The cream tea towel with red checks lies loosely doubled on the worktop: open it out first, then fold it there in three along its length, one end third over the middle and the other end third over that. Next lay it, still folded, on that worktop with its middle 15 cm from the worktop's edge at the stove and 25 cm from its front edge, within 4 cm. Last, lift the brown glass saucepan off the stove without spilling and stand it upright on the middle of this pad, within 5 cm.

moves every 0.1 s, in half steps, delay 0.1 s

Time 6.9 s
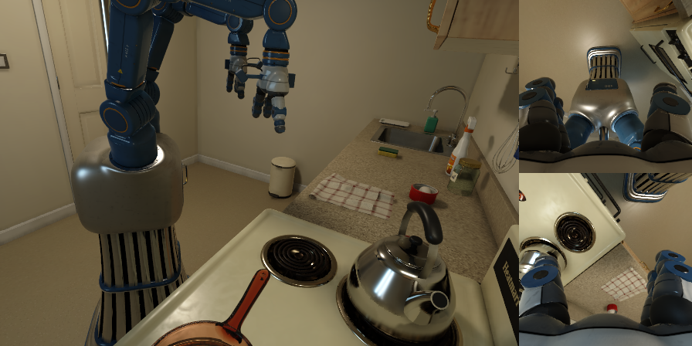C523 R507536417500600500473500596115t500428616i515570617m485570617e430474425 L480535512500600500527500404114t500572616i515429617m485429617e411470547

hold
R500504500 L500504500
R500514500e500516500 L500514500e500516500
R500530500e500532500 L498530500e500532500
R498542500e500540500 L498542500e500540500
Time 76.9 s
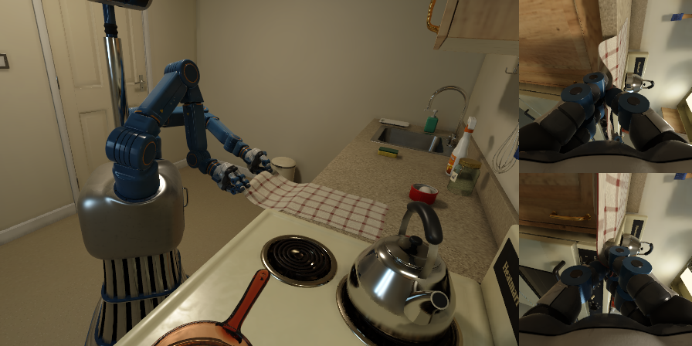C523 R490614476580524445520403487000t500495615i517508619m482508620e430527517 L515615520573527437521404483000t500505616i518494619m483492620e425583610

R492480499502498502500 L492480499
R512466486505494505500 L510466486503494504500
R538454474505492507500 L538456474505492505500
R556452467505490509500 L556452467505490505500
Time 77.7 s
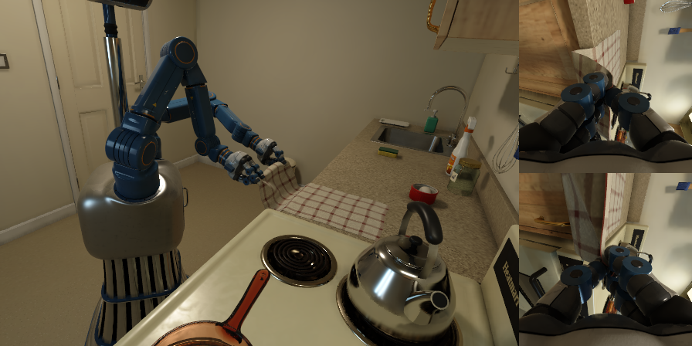C523 R503600467582535455530406483000t500495615i517508619m482508620e434508494 L529600512578534446528406481000t500505616i518494619m483492620e439564599

R572494458506490511500 L572494458503490506500
R572498458506490511500 L572500456505490505500
R572500458506490513500 L572502458505490505500
R572504458506490511500 L572506458503492504500
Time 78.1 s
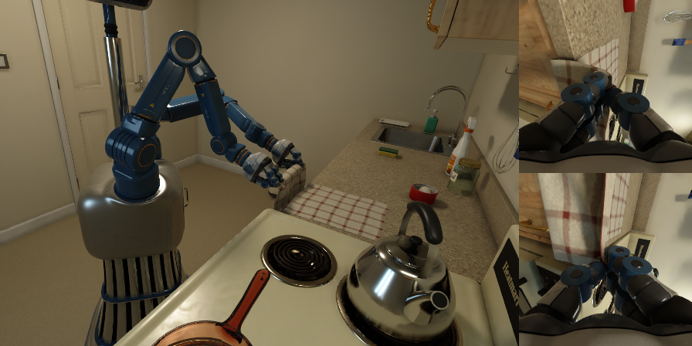C523 R520599458582544462540410482000t500495615i517508619m482508620e442505479 L545599503580538453533408481000t500505616i518494619m483492620e451558583

R571508461504490510500 L570510459503492504500
R569518461503494508500 L567520461502494502500
R563530464503496506500 L563530464500496500500
R556538469 L556542469
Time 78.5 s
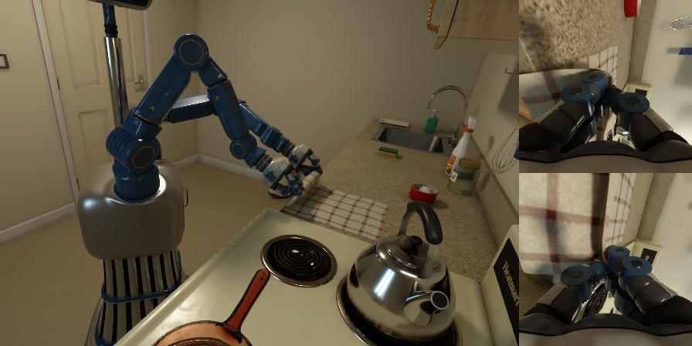C523 R536601449580551469548414482000t500495615i517508619m482508620e451508470 L561601493581541458537409482000t500505616i518494619m483492620e460558564

R549540474502498502500 L548542472
R536532482 L535534480500498498500
R521522489 L522522486
R510510496 L509510495
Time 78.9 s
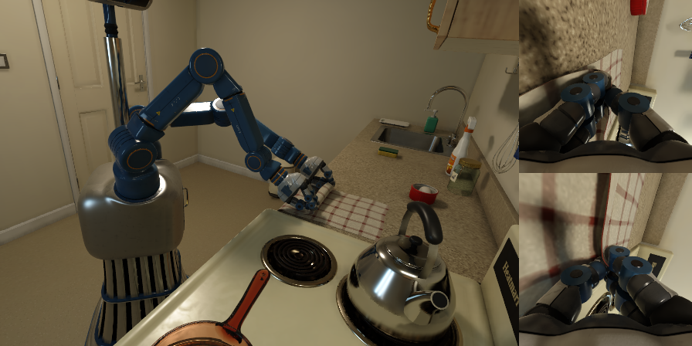C523 R547609442579553470550415482000t500495615i517508619m482508620e462515467 L572609487582540459537409483000t500505616i518494619m483492620e465565549

L502502500
hold
hold
hold
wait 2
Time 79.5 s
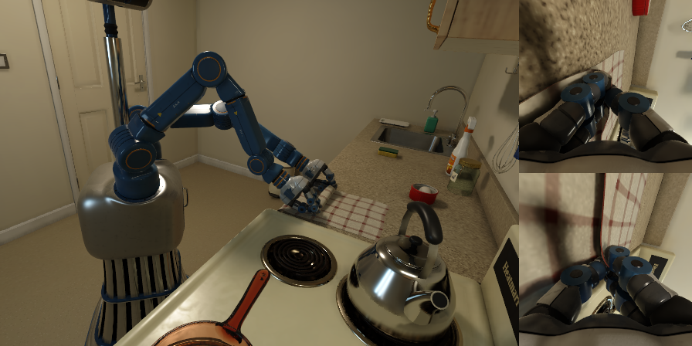C523 R548610442580553471550415481000t500495615i517508619m482508620e463517467 L573610487582540459536408483000t500505616i518494619m483492620e465566547

R494504501 L494506501
R490508504 L490510504
R487506506 L489506508
R485502508 L485502510
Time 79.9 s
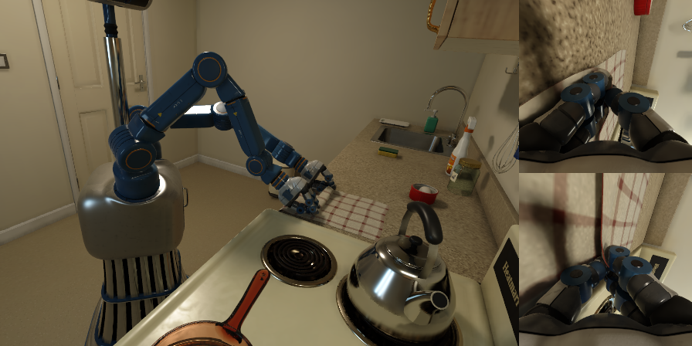C523 R547611443580553471550415482000t500495615i517508619m482508620e463517467 L572612487582540459536408483000t500505616i518494619m482492620e465568549

R483500509 L483502511
R485500508 L485502508
hold
R498502500
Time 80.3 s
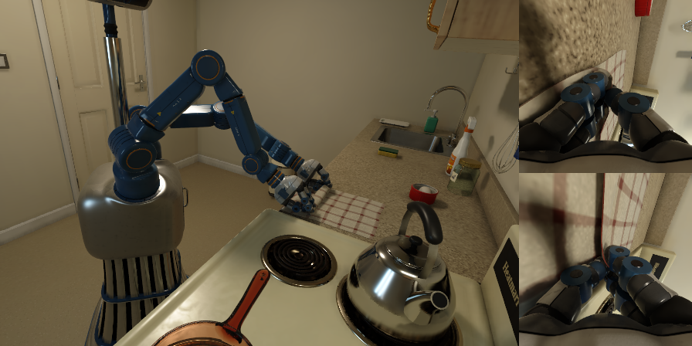C523 R544611444580553471550415481000t500495615i517508619m482508619e462516468 L569612489582540459537409483000t500505616i518494619m482492620e464568554

R498502500
R498500500
hold
hold
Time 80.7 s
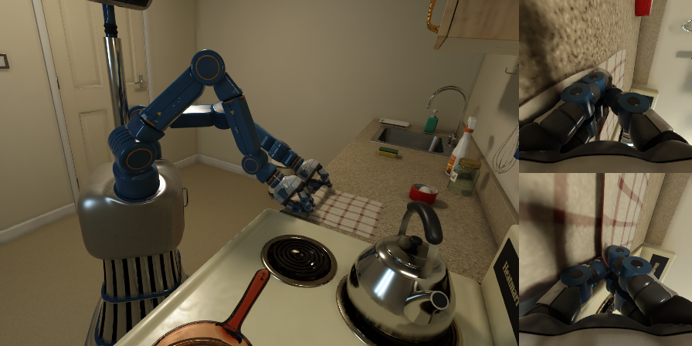C523 R544611444580553471550415481000t500495615i517508619m482508619e462516468 L569612489582540459537409483000t500505616i518494619m482492620e464568554

hold
hold
hold
hold
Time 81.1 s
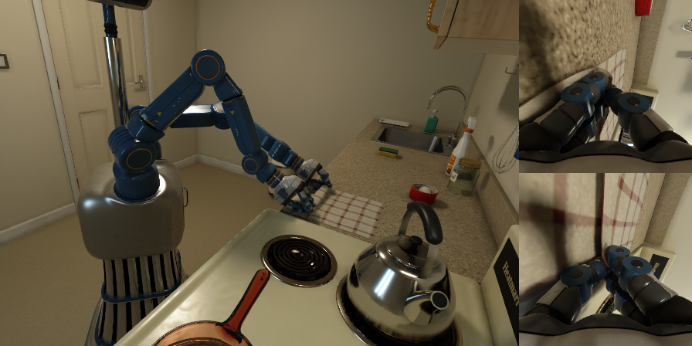C523 R544611444580553471550415481000t500495615i517508619m482508619e462516468 L569612489582540459537409483000t500505616i518494619m482492620e464568554

hold
hold
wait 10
R500498500 L500498500
R500496500t500499498i498500499m502499499 Lt500499498i497499500m502501499
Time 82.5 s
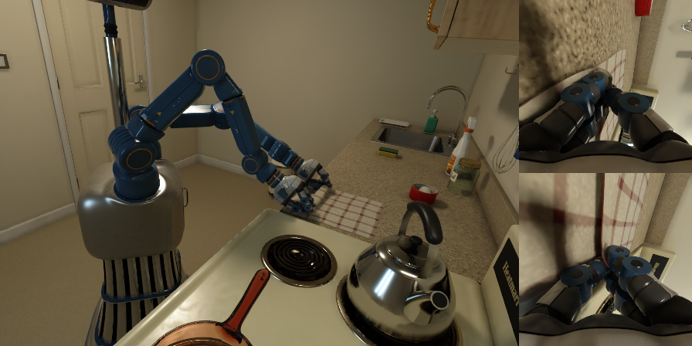C523 R544611444580553471550415481000t500495615i517508619m482508619e462516468 L569612489582540459537409483000t500505616i518494619m482492620e464568554

R500494500t500485502i498513501m502513501 L500496500t500514502i497485502m502487501
R500494500t500474501i498522500m502522500 L500494502t500527501i497477501m502479500
R500496500t500471501i498523499m502523499 L500496500t500527500i497474498m502475499
R502502500t500474499i499519498m501520498 L502504500t500519499i499477497m502473497
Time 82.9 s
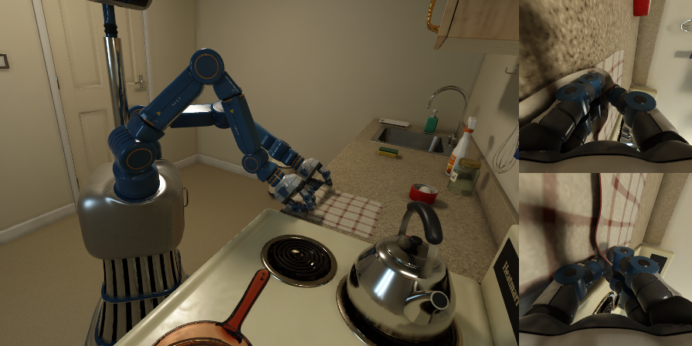C523 R544610444580552471549415481003t500488615i516514619m484513620e461515468 L569610489582540459536408483002t500514617i516488620m484490618e464567554

R506510497t500477498m501512498 L508514499t500511498i499479497m501476496
R509512495t500478498i500507499 L514520496t500506499i499478497m501477496
R511514494t500480499 L514522496i499480498m501478498
R511514492t500483499m500502500 L514524496i499482499m501480499
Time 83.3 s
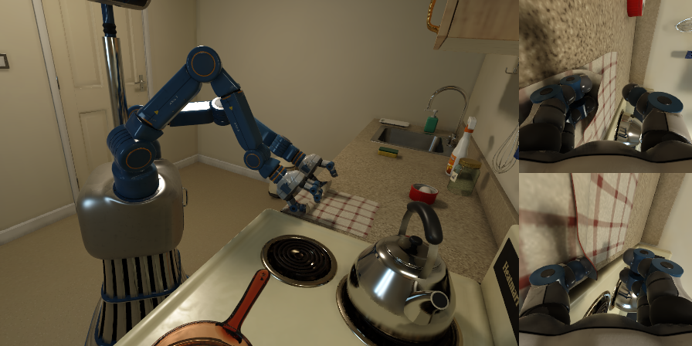C523 R546606444580553471550415481039t500470614i515531617m485531618e460514467 L570606488582540459536408483037t500533616i515473615m484474614e464563551

R511514492t500486499 L515526494i499484500
R511514492t500490500i500501500 L517524493
R513512490 L519524491i499489501m501488501
R517510489t500495502 L523522490m501490502
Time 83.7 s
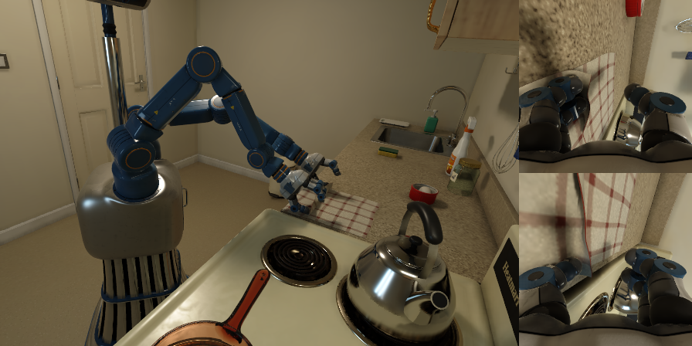C523 R548606443579554471550416480051t500459613i515533617m485532617e461514467 L572604487582541460537409483049t500535616i515463614m485463613e464561547

R520508487t500497502 L526522488500502498500i499493502m501492503
R521506489t500499503 L528520485i500495502m501493503
R519504489t500501503 L526520488i500496503m501495503e504508445
R517500491t500502502 L524512488i500497503m501496503e499506441
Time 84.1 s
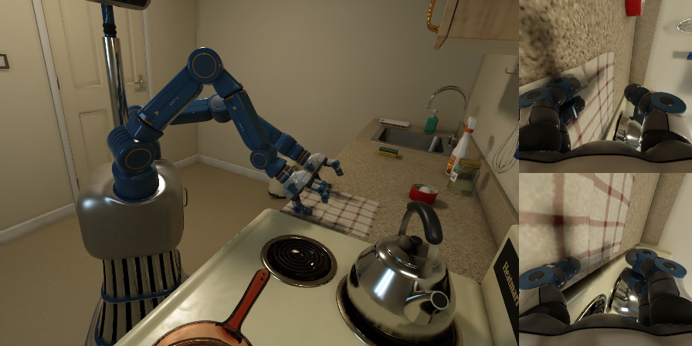C523 R550605441579554471550416481052t500458615i515533617m485532617e461515466 L574604486581541459537409482051t500535616i515462615m485461615e464558540

R511490494497500496500t500503502 L519502489499500494500i501497503m501496503e506520485
R504480499497500494500t500504501 L513490494497500492500i501498502m501497502e509530529
R497468505497500492500t500505500 L507474503495500493500i500500501m500499502e508528549
R494462503496500490500t500505499 L502458502496500490500i500502500m500502501e504522550
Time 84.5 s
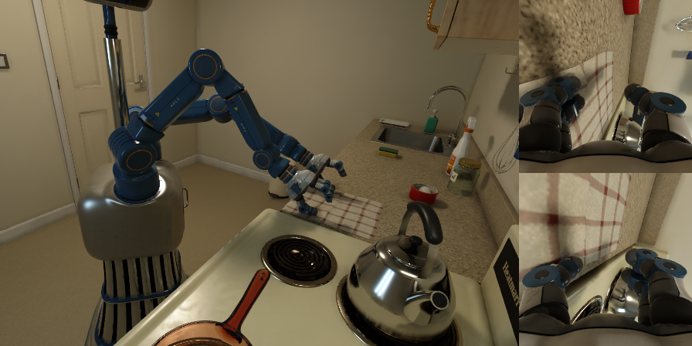C523 R553603440580552470549414482050t500461617i515533617m485532617e461515466 L576604485582540459536408483052t500535616i515461618m486460618e464558537

R496468501 L500462502496500490500i500506499m499506499e502514536
R498478500499500496500 L500474500m499507498e499508520
R498488500 L500488500i500505499e501504508
Le500502502
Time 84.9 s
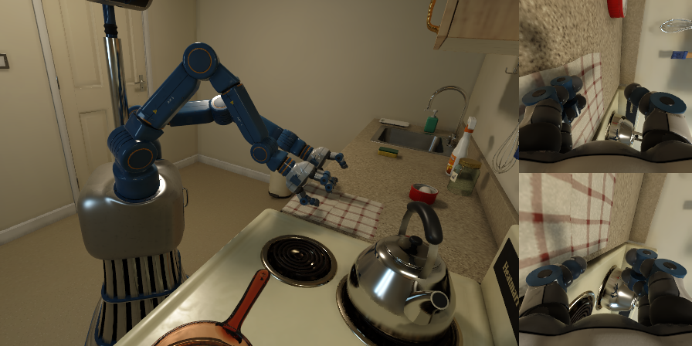C523 R552596440583547470544412483045t500465616i515533617m485532617e457512466 L576596485584535458531406485048t500535616i515464618m485463618e464561544

L500498498500500498500
R500500500 Lm500501500
hold
R498500500 L496500503
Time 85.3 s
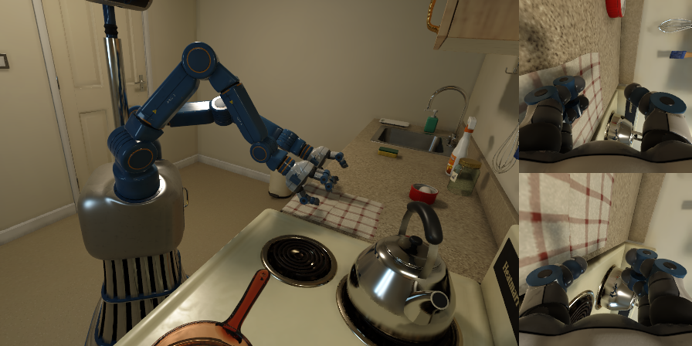C523 R552596440583547470544412483045t500465616i515533617m485532617e457512466 L576596485584534458531406485046t500535616i515467618m485466617e465562545

R487500506497500496500 L487500506
R472500515497502494500 L474502514498502498500
R455500525497502492500 L457500525497502496500
R442500533496502488500 L442500531497502494500
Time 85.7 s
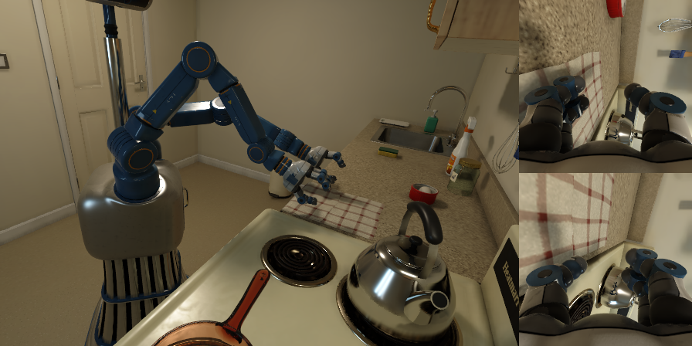C523 R549596442584545469542411484045t500465616i515533617m485533617e456511467 L573596487584533458530406485045t500535616i515467618m485467617e464563551

R431500539496502486500 L431498535497502494500
R422502543494502485500 L421500541497502494500
R418504545494502485500 L418502543497502492500
R420508543494502485500e485508559 L422508543495502493500
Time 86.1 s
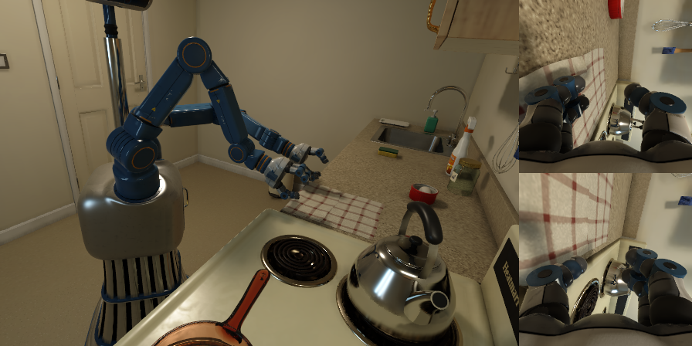C523 R534596450587535466533406487045t500465616i515533617m485533617e451509472 L558596495585529456526404487045t500535616i515467618m485467617e458569573

R429520537493502483500 L431524537495504493500
R442536533493504483500 L440540532495504491500
R457558525492504485500 L455560523494504489500
R468570517492504485500 L468572515492506487500
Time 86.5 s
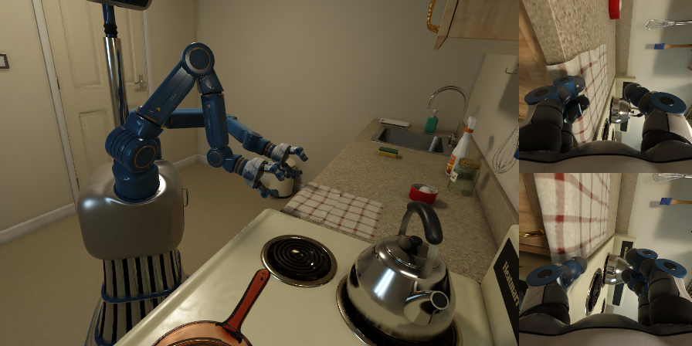C523 R518601459590522463521403491045t500465616i515533617m485533617e450514487 L543601503586522454519402490045t500535616i515467618m485467617e449582589

R478570512494504487500 L477570510492506487500
R483562509496504488500 L483558507494504489500
R489544506497504492500 L488542504497502492500
R492528503497502494500 L492530503497502494500
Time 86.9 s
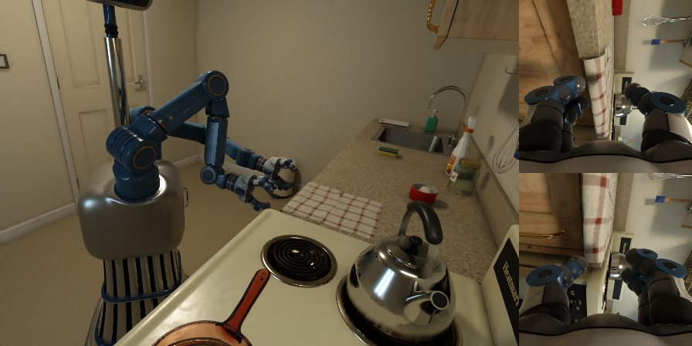C523 R512616462591511460510401495045t500465616i515533617m485533617e459535504 L537615506586511450510401495045t500535616i515467618m485467617e440606592

R496514503 L496516501
hold
hold
hold
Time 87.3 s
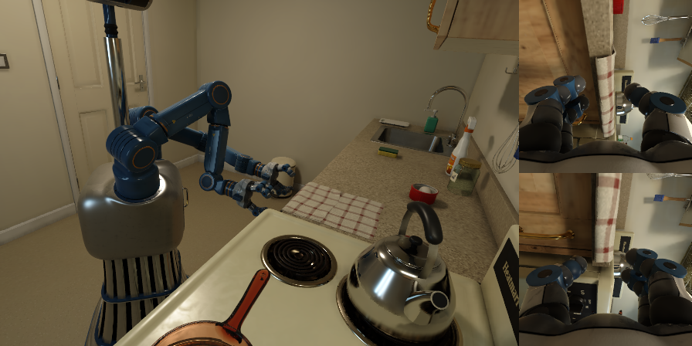C523 R511620463591508459507400497045t500465616i515533617m485533617e460541507 L536620507586508449507400496045t500535616i515467618m485467617e437612591

R513502490500498500500 L513504492500496500500
R527506482500494498500 L528508484500492498500
R539510476500490498500 L537510478500492498500
R543510475500490498500 L541508475498492498500
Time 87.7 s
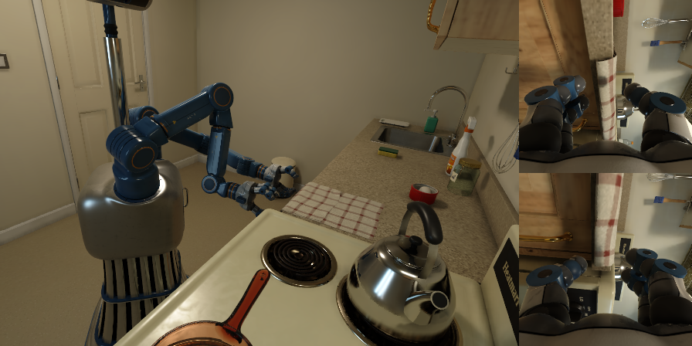C523 R515620461592508461507400497045t500465616i515533617m485533617e463542506 L539620505587508452507400496045t500535616i515467618m485467617e439614588

R537504480 L537504478498494498500
R529500481500498500500 L529502481
R524496484 L522496486
R519492489 L517492489
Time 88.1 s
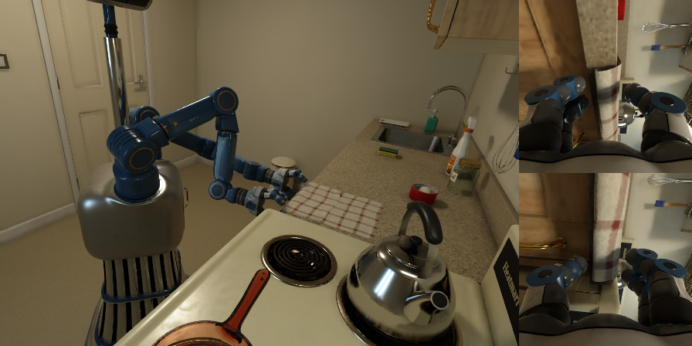C523 R524622455593507465506400498045t500465616i515533617m485533617e468545502 L548622500589506455506400498045t500535616i515467618m485467617e444617579

R509488495 L508488497
R498486500 L498486500
R492484503 L493484505m500501500
R491484505 L491482505
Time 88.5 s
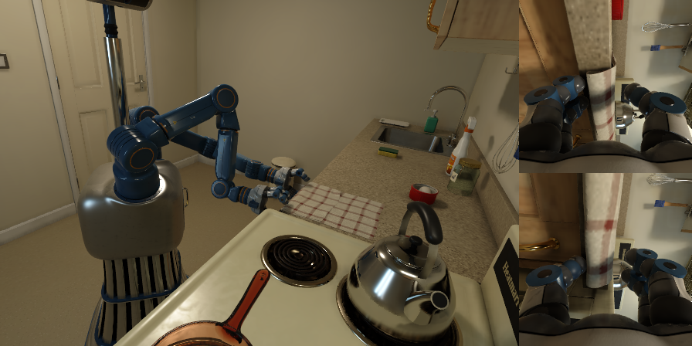C523 R525619455593507465506400497045t500465616i515533617m485533617e468543500 L550620499589507455506400498047t500535616i515465618m485465618e446615578

R489484506 L489482506m500504499
R489484506t500502499 L489486506
R494486503 L494486503m500501500
R500486500 L500486500
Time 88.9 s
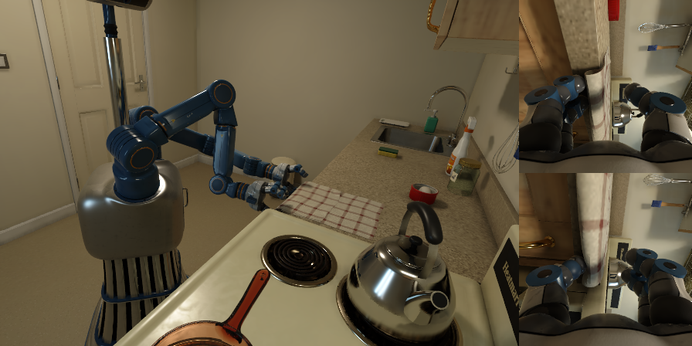C523 R523616456593507465506400497045t500465616i515533617m485533617e465540500 L548616500589506455506400498045t500535616i515467618m485467617e446613580

R502484498 L501484496
R504484497 L503484495
L504490497
hold
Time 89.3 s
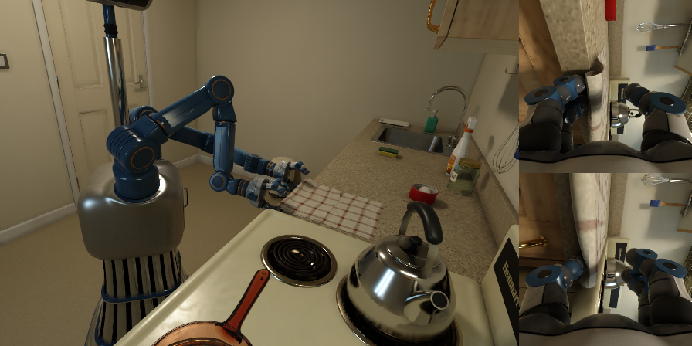C523 R524613456593507465506400497045t500466616i515533617m485533617e464536499 L548613500589506455506400498045t500535616i515467618m485467618e447610581

R500500500
hold
L498498500
R496496501 L494496503
R494494503 L491494505
L490494504
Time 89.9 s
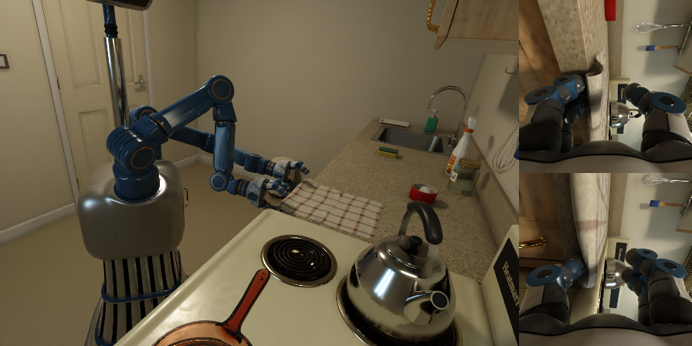C523 R524613456593507465506400497045t500466616i515533617m485533617e464536499 L548613500589506455506400498045t500535616i515467618m485467618e447609581

Le503490504
R502500498 L504498497
R504498497 L507496495
R506498497 L509498495
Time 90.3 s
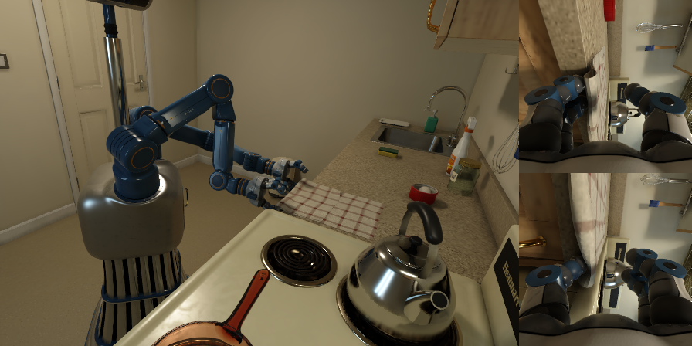C523 R524612456593507465506400497045t500466616i515533617m485533617e463536499 L547612500589506455506400498045t500535616i515467618m485467618e447608582

R506500497 L511502494
hold
R500500498
hold
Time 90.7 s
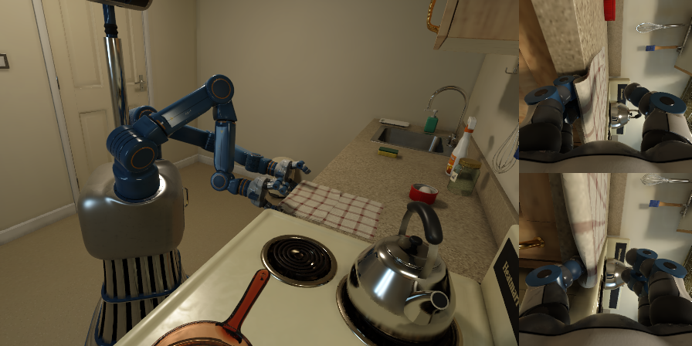C523 R525612455593507465506400497045t500466616i515533617m485533617e464536499 L549612499589506455506400498045t500535616i515467618m485467618e448608580

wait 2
Rt500502500i500497500m500497500 Lt500498501i500503500m500503500
Rt500505500i500495500m500495500 Lt500496501i500506500m500506500
Ri500495500m500495500 Lt500495500
Rt500505500i500495500m500495500 Lt500494500i500506500m500506500
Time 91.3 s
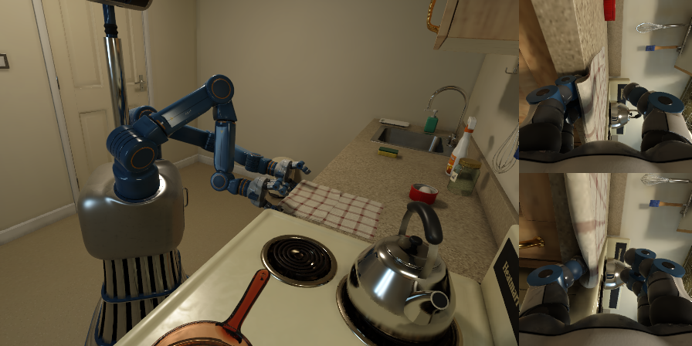C523 R525612455593507465506400497042t500467616i515531617m485531618e464536499 L549612499589506455506400498043t500534616i515469618m485468618e448608580

Rt500505500i500495500m500495500 Lt500494500i500506500m500506500
Rt500505500i500495500m500495500 Lt500494500i500506500m500506500
Rt500505500i500495500m500495500 Lt500494500i500506500m500506500
Rt500505500i500495500m500494500 Lt500494500i500506500m500506500
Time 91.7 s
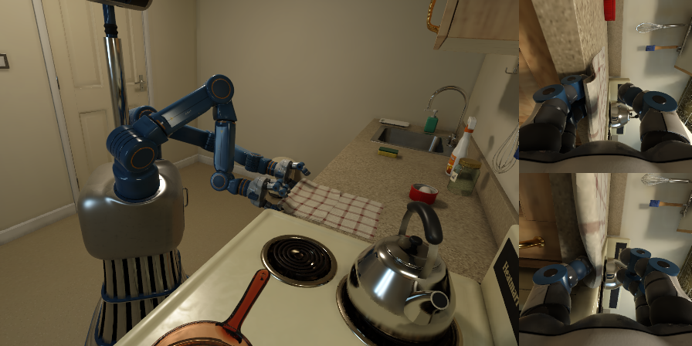C523 R524612455593507465506400497030t500473616i515526618m485525618e464536499 L549612499589506455506400498029t500527616i515476618m485475618e448608580

Rt500505500i500494500m500494500 Lt500494500i500506500m500506500
Rt500505500i500494500m500494500 Lt500494499i500506499m500506499
Rt500505500i500494500m500494500 Lt500494499i500506499m500507499
Rt500505500i500494500m500494500 Lt500494500i500506500m500506500
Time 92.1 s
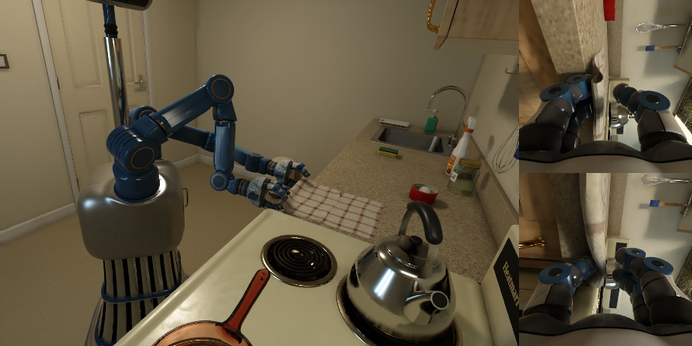C523 R524612455593507465507400497020t500478616i515520618m485519618e464536499 L549612499589506455506400498016t500520616i515482618m485481618e448608580

Rt500505500i500494500m500493500 Lt500495500i500506501m500505500
Rt500505500i500493502m500492502 Lt500495500i500507503m500507503
Rt500505500i500492502m500492501 Lt500495500i500508501m500507502
Rt500505500i500492500m500492500 Lt500495500i500508499m500508500
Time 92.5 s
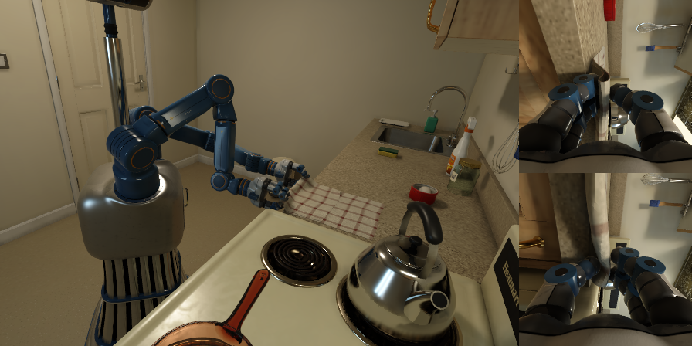C523 R525612455593507465506400497009t500483616i515515620m485514620e464536499 L549612499589506455506400498006t500514616i515486621m485486621e448608580

Rt500506500i500492498m500493498 Lt500495500m500508497
Rt500506500 Lt500495500i500506498
Rt500506499m500496498 Lt500494500
Rt500506499 Lt500494499
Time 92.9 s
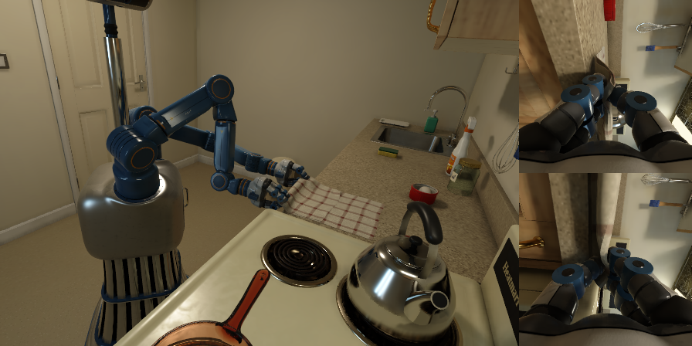C523 R525612455593507465506400497000t500489617i515508619m485508619e464536499 L549612499589506455506400498000t500510617i515492619m485492619e448608580

Rt500506499i500498499 Lt500497499
Rt500502499 Lt500500499
Rt500501499m500501501 Lt500498498i499499500m501500500
Rt500504498i500499500m500499500 Lt500494497i499502499m500502499
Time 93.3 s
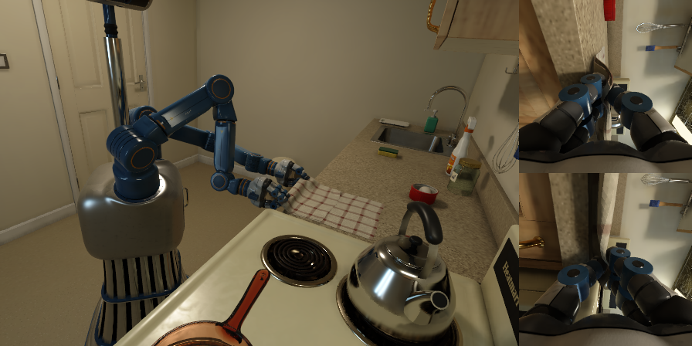C523 R525612455593507465506400497000t500491617i515508620m484509620e464536499 L549612499589506455506400498000t500509617i516492620m484491620e448608580

Rt500508496i500497499m500496498 Lt500491495i499504498m500505498
Rt500510494i500494497m500493496 Lt500489494i499507497m500507497
L500500500
R500502500 L500502500502498502500
R500504500500500502500m501493497 L500504500503498504500
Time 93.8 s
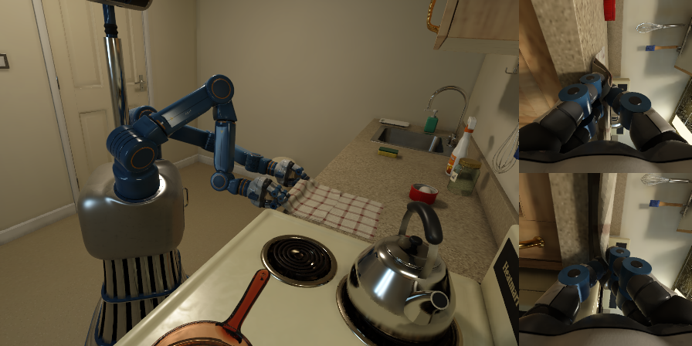C523 R525612455593507465506400497000t500492616i515509620m484509620e464536499 L549612499589506455506400498000t500506616i516491620m484491620e448608580

R500504498501500504500 L500504500503500504500
R498504498 L500504500501500504500
R498506498500500502500 L500506500501500504500
R500506500503500504500 L500506500503500504500
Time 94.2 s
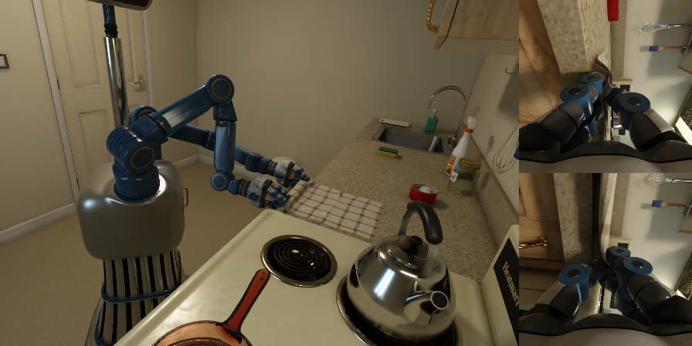C523 R525613455593509465508400497000t500493616i516509620m483508620e464536498 L549613499589510456509400496000t500506616i516491620m484491620e449606580

R500506500 L500504500503500504500
R498504500500500502500 L500506500503500506500
R500506500501500504500 L500508500503500506500
R500506500 L500508500503500504500
